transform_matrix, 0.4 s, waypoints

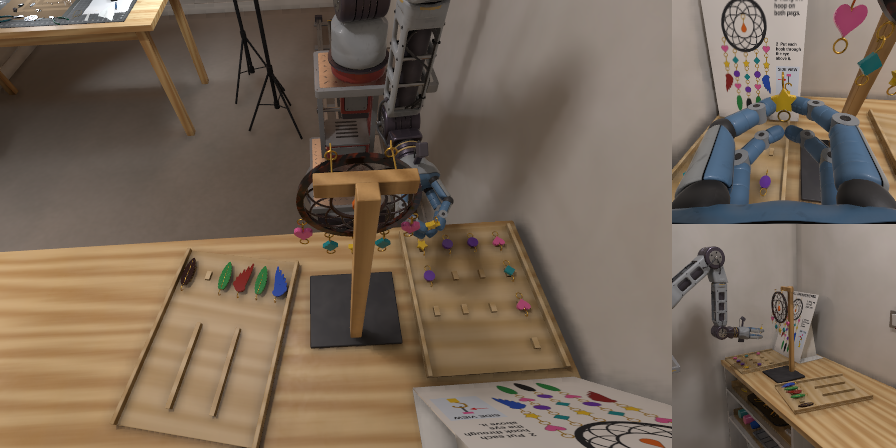R 815 74 1026, 98 9 -20, 10 -100 3, 13, tips 18 -14 146, 18 15 146, -18 8 144, -18 -8 144. Base. Camera 1146 -105 1551, -56 1 -83, 6 100 -2
matrix: 0.195 0.096 0.976 0.815 0.044 -0.995 0.089 0.074 0.980 0.026 -0.199 1.026; gripper: 0.013; thumb: 0.018 -0.014 0.146; index: 0.018 0.015 0.146; middle: -0.018 0.008 0.144; ring: -0.018 -0.008 0.144
base: 0.000 0.000 0.000

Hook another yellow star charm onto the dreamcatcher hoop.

matrix: 0.013 0.009 1.000 0.840 0.005 -1.000 0.009 0.023 1.000 0.005 -0.013 1.042; gripper: 0.010; thumb: 0.018 -0.013 0.146; index: 0.018 0.014 0.146; middle: -0.018 0.012 0.146; ring: -0.018 -0.012 0.146
